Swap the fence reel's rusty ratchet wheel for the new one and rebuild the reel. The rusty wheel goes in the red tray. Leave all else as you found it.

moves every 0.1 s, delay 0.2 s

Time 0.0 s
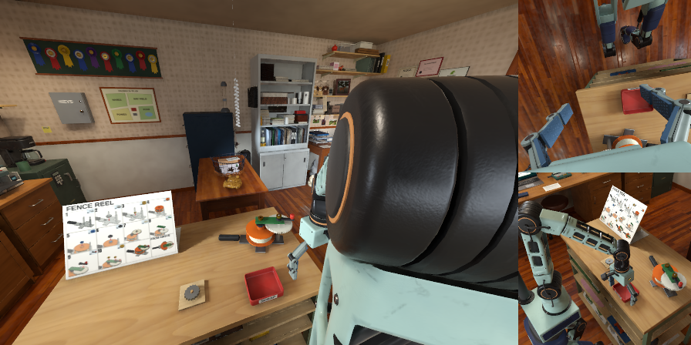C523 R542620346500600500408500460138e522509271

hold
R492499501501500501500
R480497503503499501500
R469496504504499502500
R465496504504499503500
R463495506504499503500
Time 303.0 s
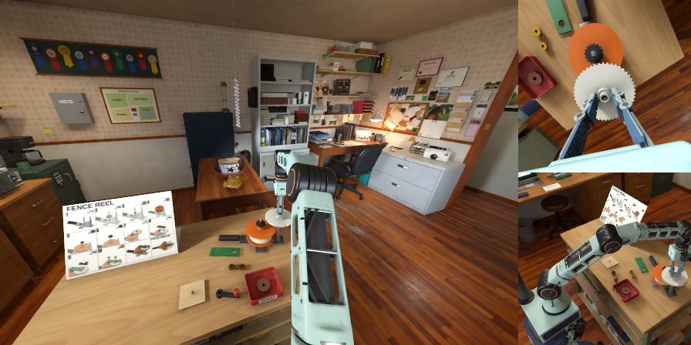C523 R525626425500600500502500600031e528544338

R498506500
hold
R498506499
hold
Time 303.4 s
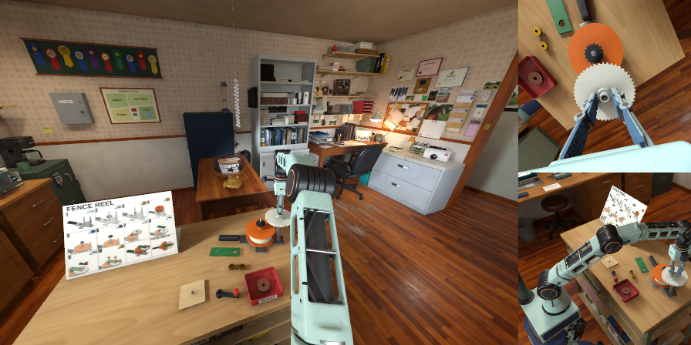C523 R525626425500600500502500600031e528544338

hold
hold
R499506499
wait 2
R499506500
hold
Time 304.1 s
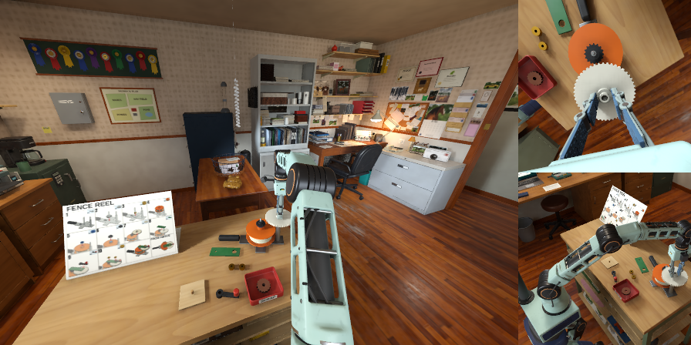C523 R525626425500600501502499600031e528544338

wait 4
R500506499
R500506500
hold
R499506500
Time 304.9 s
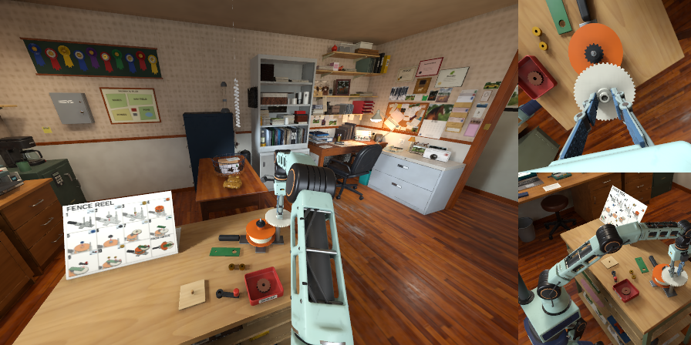C523 R525626425500600501502499600031e528544338

hold
R498505500
hold
R498506500
R498506499
hold
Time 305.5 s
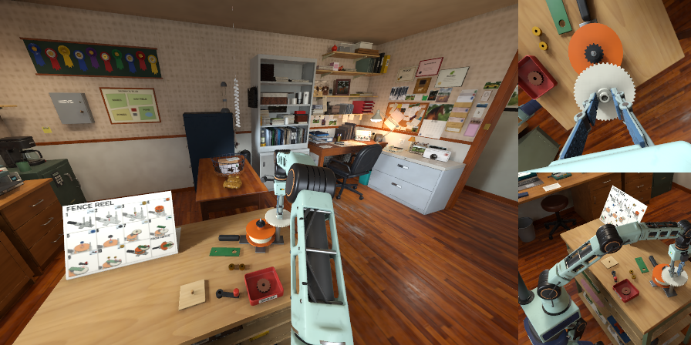C523 R525626425500600500502500600031e528544338

R498506498
hold
hold
R500506499
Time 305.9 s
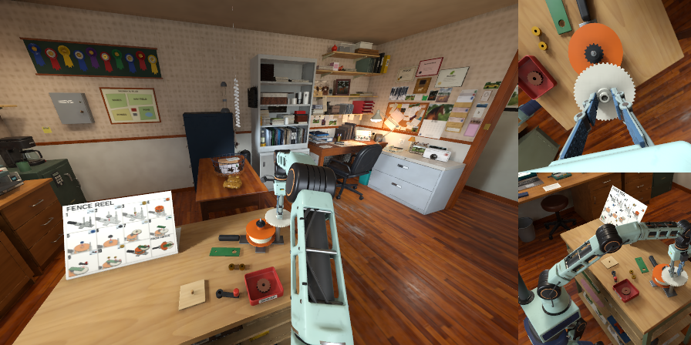C523 R524626425500600501502499600031e528544338

hold
R500506500
R500506501
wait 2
R499507500
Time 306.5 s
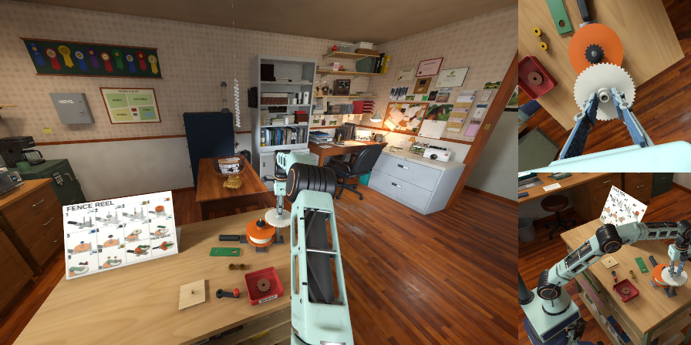C523 R524626425500600500502500600031e528544338

hold
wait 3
R499505501
R499503501
R498502501
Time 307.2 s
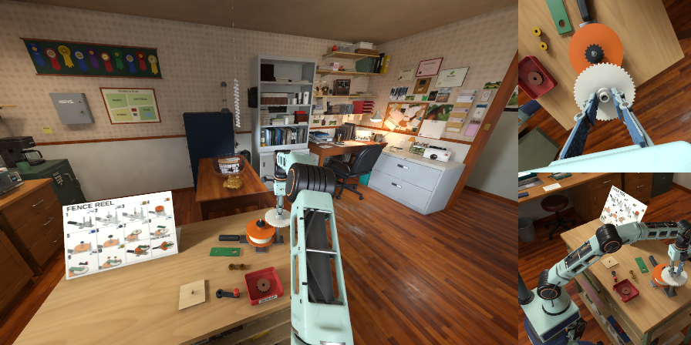C523 R524626425500600501502499600031e528544338

R498502500
R499501498
hold
R500499498
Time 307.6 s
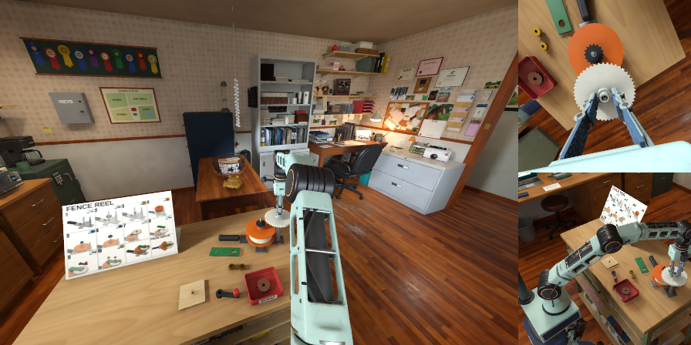C523 R524626425500600500502500600031e527544338

R501499499
hold
R501499500
hold
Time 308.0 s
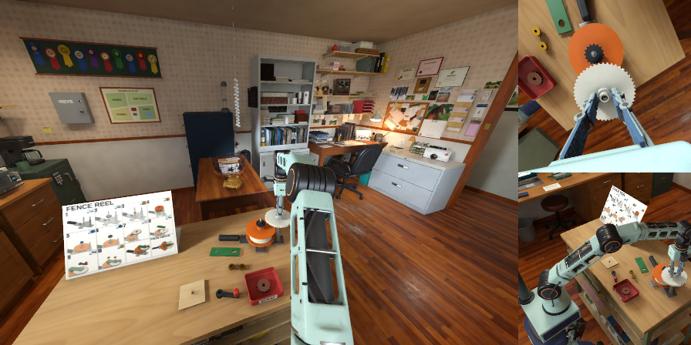C523 R524627425500600500502500600031e528544337

R501499501
R500500501
R499500501
hold
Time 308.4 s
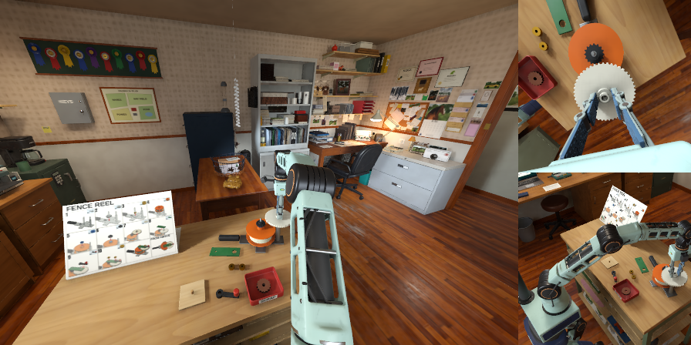C523 R525626425500600500502500600031e528544338

R499499500
R499499499
hold
hold
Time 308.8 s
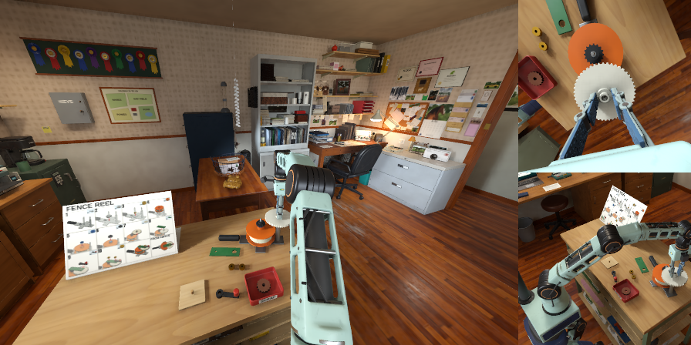C523 R524627425500600500502500600031e528545338

R500499499
hold
R501499499
hold
hold
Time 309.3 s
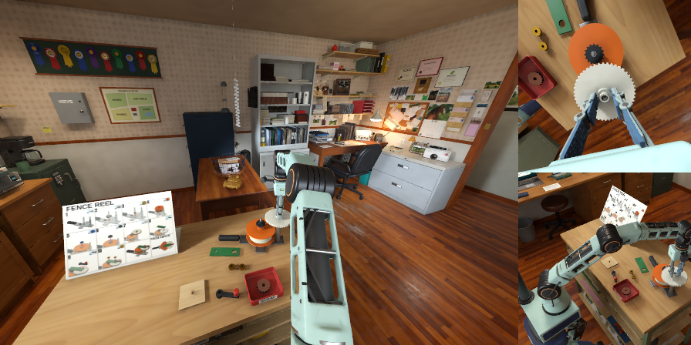C523 R524626425500600500502500600031e528544338

R501499500
hold
R500499500
R500500500
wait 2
R500500499
hold
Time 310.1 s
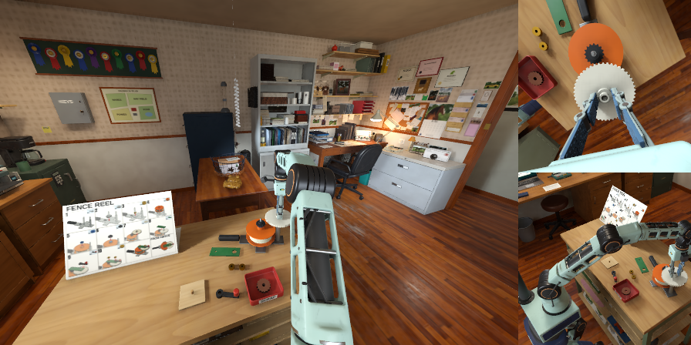C523 R525626425500600500502500600031e528544338

hold
R500501500
R500502500
R499503500
R499504500
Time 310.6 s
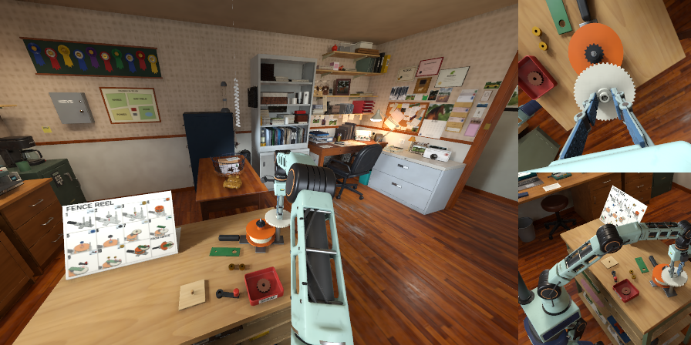C523 R525627425500600500502500600031e528544338

R499505500
R500506500
R500506500
R500506500
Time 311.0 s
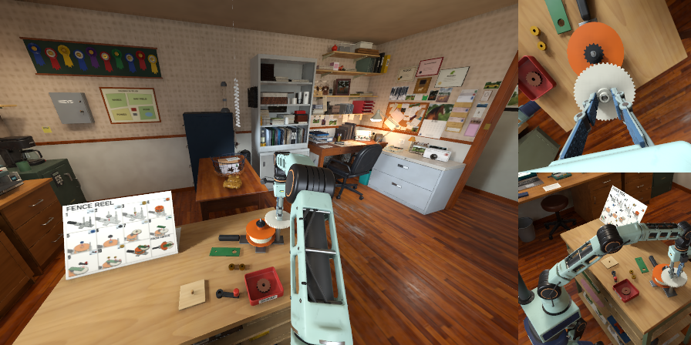C523 R524629425500600500502500600031e528545338

R500506499
R501505499
R500503500
R500503500
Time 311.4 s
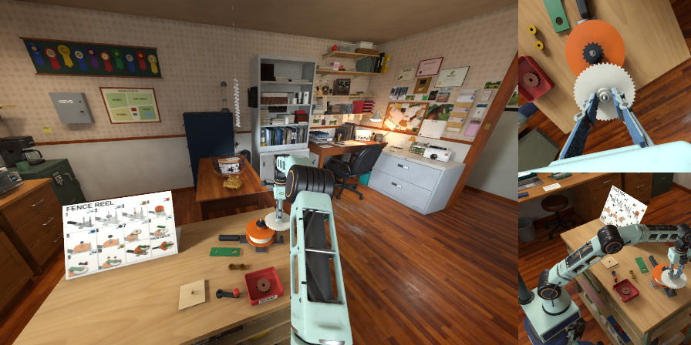C523 R524632425500600500502500600031e528545339

hold
hold
hold
R500500500
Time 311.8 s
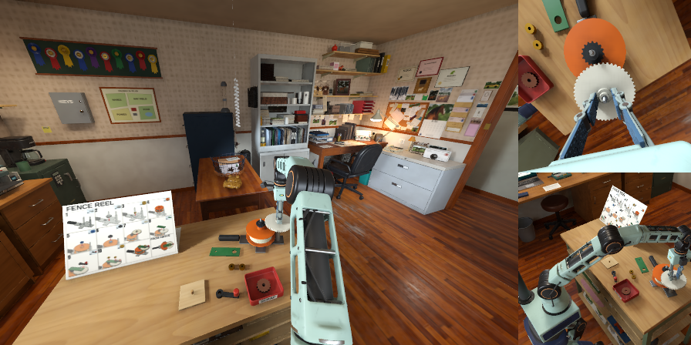C523 R524633425500600500502500600031e528546339

R500502500
R500503500
R500503500
R500502500
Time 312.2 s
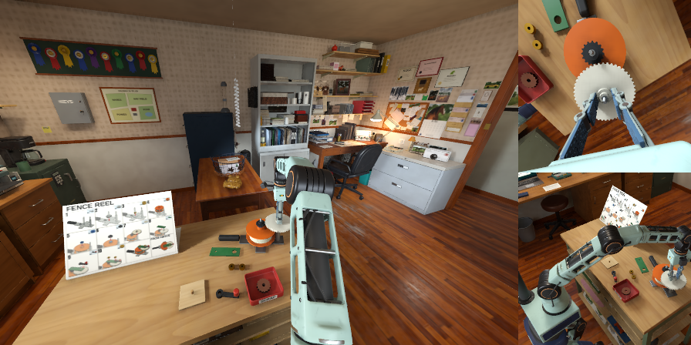C523 R524634425500600500502500600031e528546339

R500503500
R500503500
R500503500
R500503499
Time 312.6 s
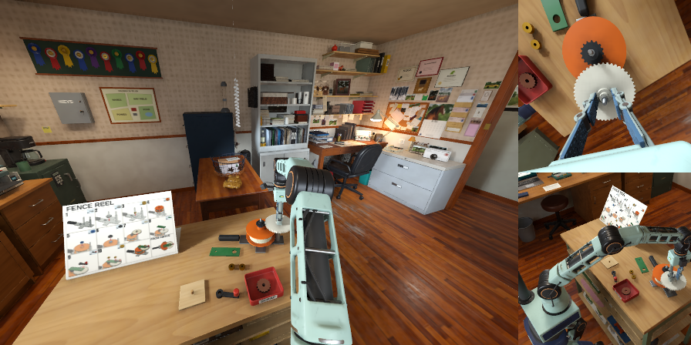C523 R524635425500600500502500600031e528546339

R501503499
hold
hold
R500503500
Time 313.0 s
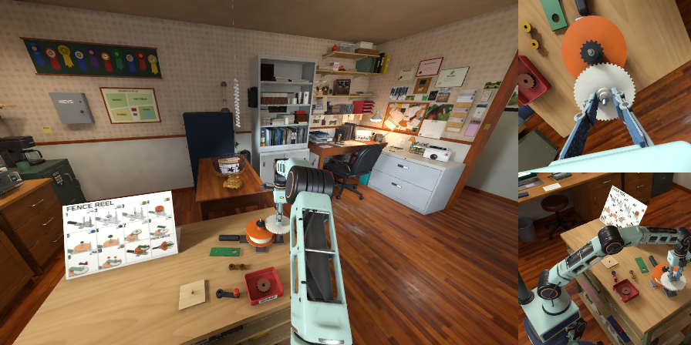C523 R524636425500600500502500600031e528546339

hold
hold
R501502500500500500514
R501501500500500500510
hold
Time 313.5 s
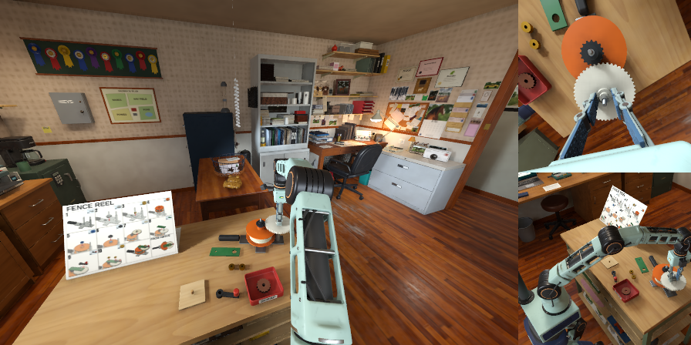C523 R524636425500600500502500600031e528546340

hold
hold
hold
hold
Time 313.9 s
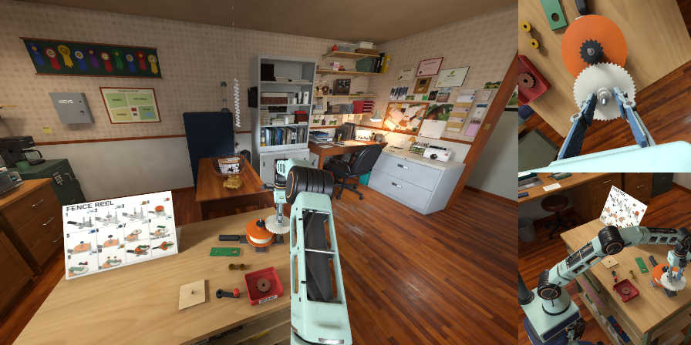C523 R525636425500600500502500600041e528546340

hold
R500488500500500500509
R498475499500500500519
R490464497
R481462495500500500510
R470475493
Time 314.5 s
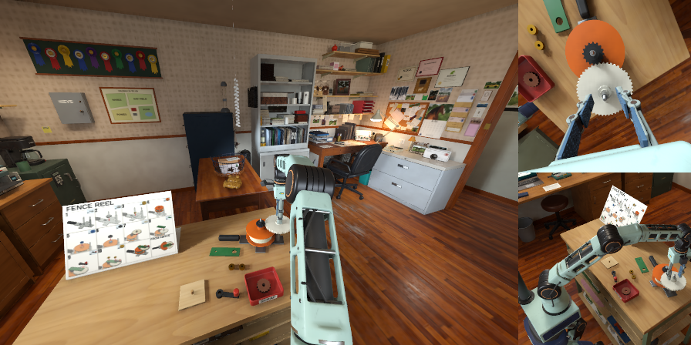C523 R524629425500600500502500600059e528545338

R461490491
R455502489e485494495
R452505486
R451507485
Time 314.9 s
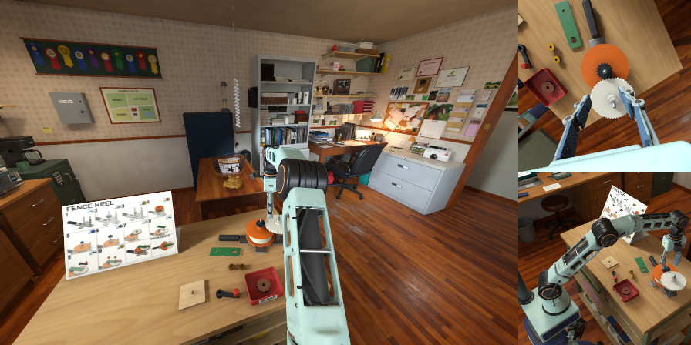C523 R507620421500600500502500600062e520539334

R450509485
R451511485
R452512486
R456514487
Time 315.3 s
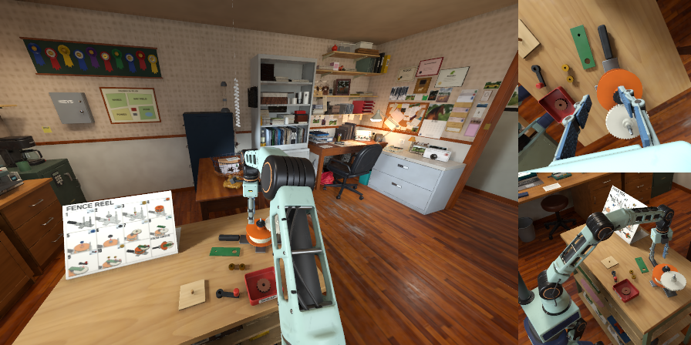C523 R489624415500600500502500600062e514537332

R460519488
R463528488
R465537488e487511507
R473544491
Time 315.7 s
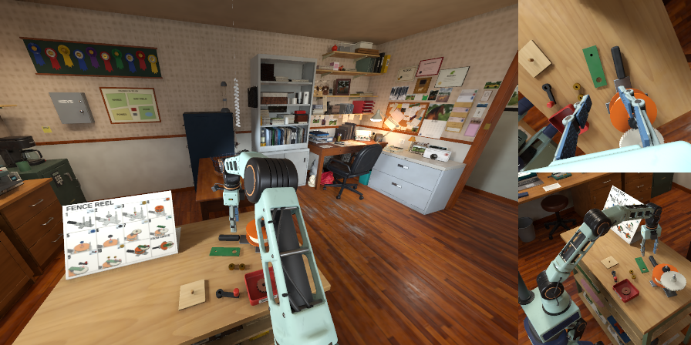C523 R470631410501600500502500600062e505538331

R481544494
R490540497
R496533500
R500525501
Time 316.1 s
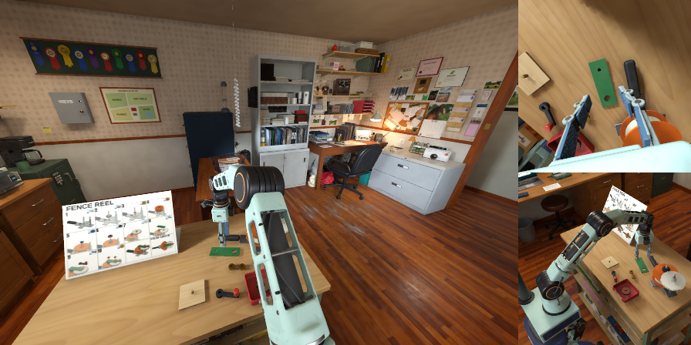C523 R459649406501600500502500600062e499544335

R500517500
R500509499
hold
hold
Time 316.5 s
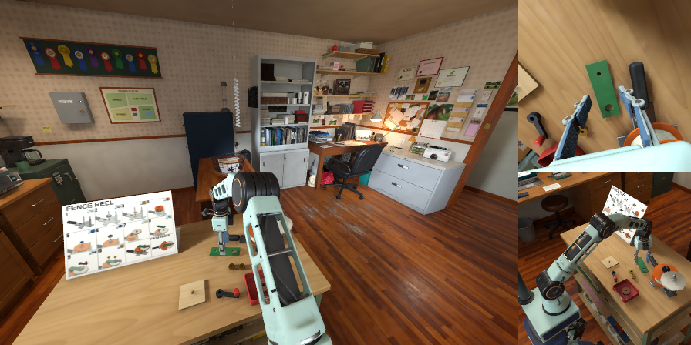C523 R459659406500600500502500600062e498548338

hold
R500505500500500500503
R500511500500500500497
R499514500
R499513500
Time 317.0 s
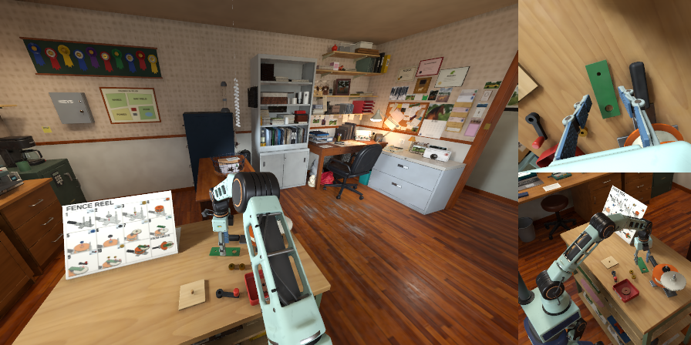C523 R459660406500600500502500600062e497549338

hold
R500502500
hold
hold
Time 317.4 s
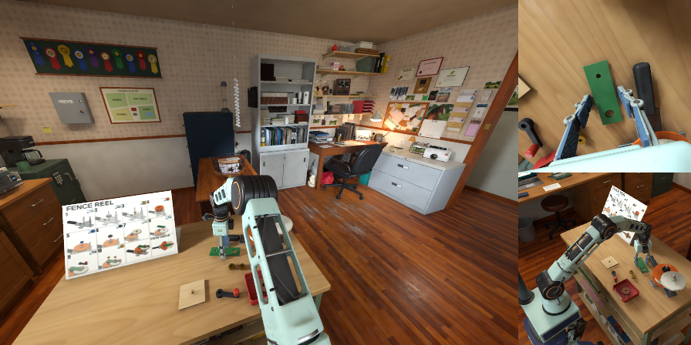C523 R459665406500600500502500600059e497551339

R500500500500500500475
hold
hold
hold
hold
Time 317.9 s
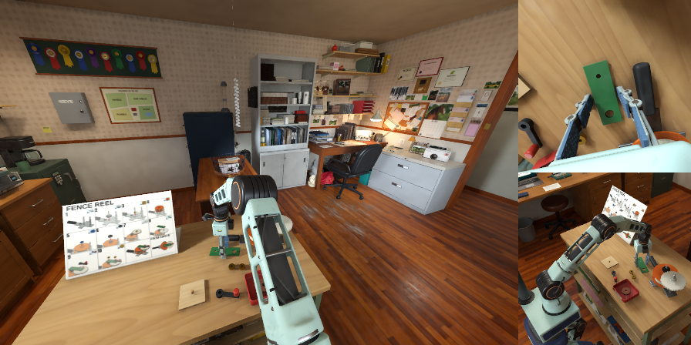C523 R459665406500600500502500600052e497551339

hold
hold
hold
R500491500
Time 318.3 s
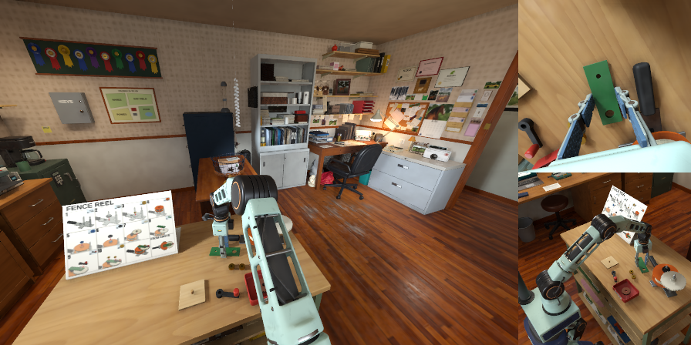C523 R459665406500600500502500600047e497551339

R499480500
R500467500
R501460500
R505454502e509484491
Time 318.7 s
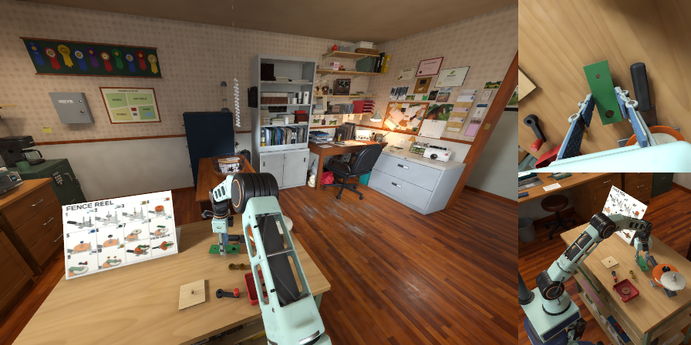C523 R458659406500600500502500600046e497549338

R508454503
R514458504
R518461505
R521468507
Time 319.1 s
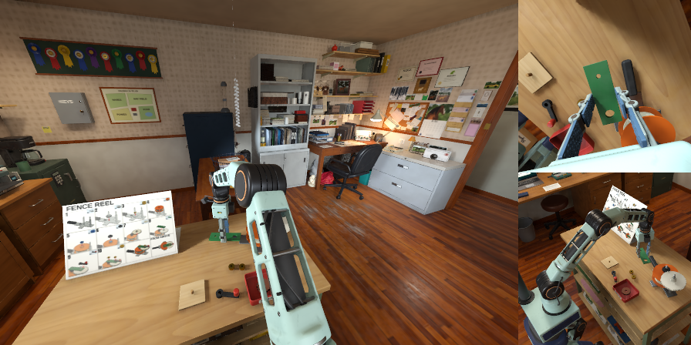C523 R462638407500600500502500600047e501540333

R524474510
R531479513
R537482514
R542485515
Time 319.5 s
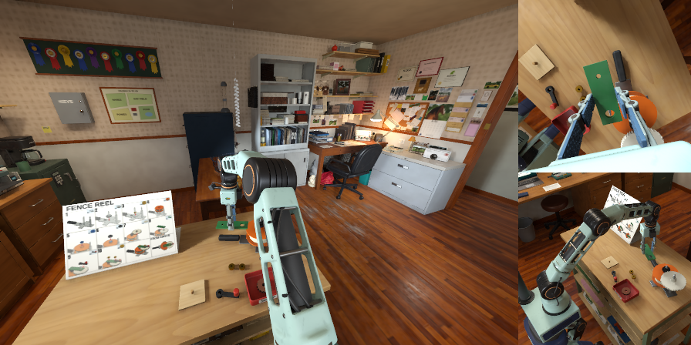C523 R471626410500600500502500600047e505538331

R544487516
R544492516
R544497515e520507508
R546501515e521509509
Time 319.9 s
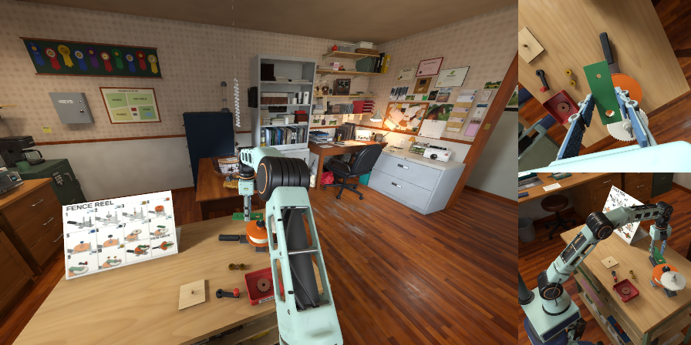C523 R489620417500600500502500600047e512538332

R546503515e520510509
R535504512
R522504509
R511507505
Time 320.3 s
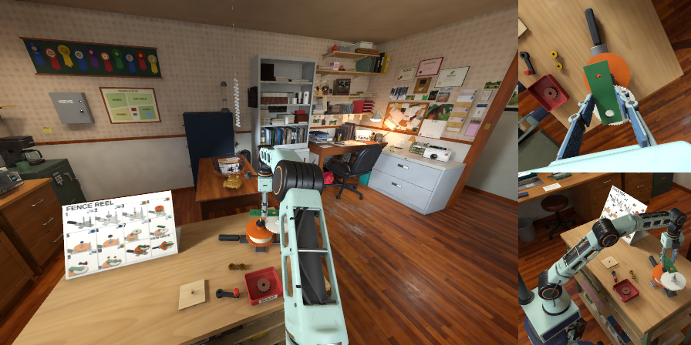C523 R508621423500600500502500600047e520541336

R506511503
R502508501
hold
hold
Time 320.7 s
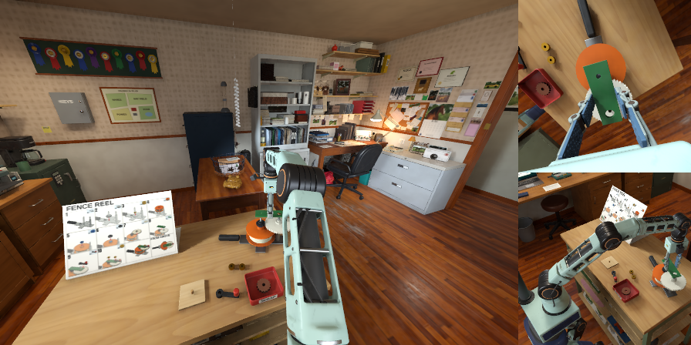C523 R513624425500600500502500600046e523544338

R500500500
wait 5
R501504500
R501508500
R500510500
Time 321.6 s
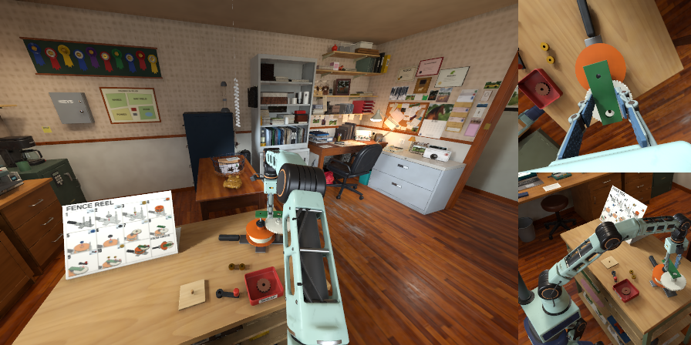C523 R513624425500600500502500600046e523544338

R500508500
R500505500
R500503500
R499502500
